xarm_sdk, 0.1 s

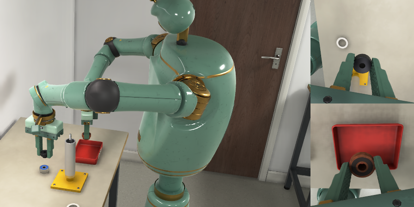R 341 -224 116, 0 0 -100, 0 -100 0, 37. L 477 171 272, 0 0 -100, 91 -42 0, 26. Base. Camera 349 1385 1056, -16 -89 -43, -99 13 9
right.set_servo_cartesian([341.3, -224.3, 116.2, 179.8, 0.2, -0.1])
right.set_gripper_position(287)
left.set_servo_cartesian([477.1, 170.9, 272.0, -179.9, 0.0, 65.5])
left.set_gripper_position(199)
base.move(0.0, 0.0, 0.0)

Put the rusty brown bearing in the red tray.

right.set_servo_cartesian([337.7, -232.5, 88.8, 179.8, -0.2, -0.1])
right.set_gripper_position(210)
left.set_servo_cartesian([476.9, 171.1, 272.2, -179.9, 0.0, 65.5])
left.set_gripper_position(0)
base.move(-0.1, 0.0, 0.0)
